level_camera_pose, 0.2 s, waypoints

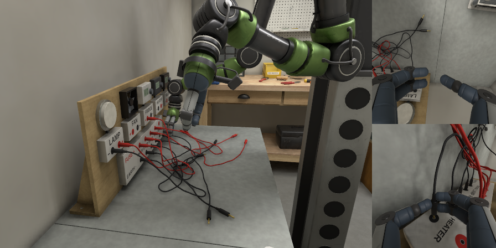R -89 414 1024, -20 69 -70, -2 -71 -70, 5, tips 0 -12 128, 12 10 130, -12 10 130. L 0 177 494, -22 97 4, -18 0 -98, 20, tips 0 19 129, 12 -18 130, -12 -18 130. Base. Camera 1252, -1 33 95, 100 2 0
R478603506480569430498429430005t500500500i500500500m500500500 L500544373478597504482500402020t500500500i500500500m500500500 B500500500

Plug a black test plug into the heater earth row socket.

R476603506480569430498429430000t500510495i500493496m500491495 L500544373479598505482501402020i500500499m500499500
